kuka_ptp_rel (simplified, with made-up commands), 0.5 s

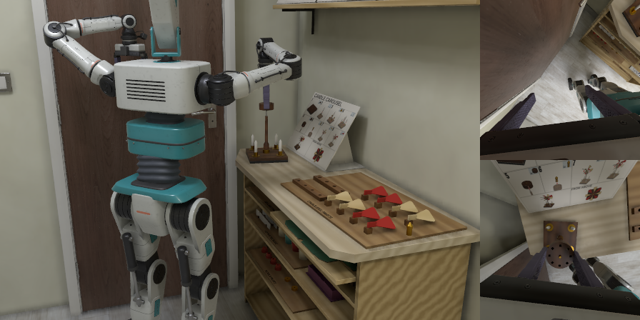R joints 102 32 -86 77 -83 102 110, 536 -192 1095, 1 -1 -100, -90 -45 0, 65. L joints 17 124 16 124 137 -96 37, 263 326 1198, 0 0 -100, 0 -100 0, 128. Torso joints 408. Base. Camera -1441 -1078 1492, 85 44 -29, 46 -89 -1

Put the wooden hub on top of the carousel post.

R: PTP_REL {A1 -1.13, A2 0.37, A3 -0.36, A4 0.88, A5 -0.64, A6 -1.18, A7 0.32}
R: GRIP(55.0)
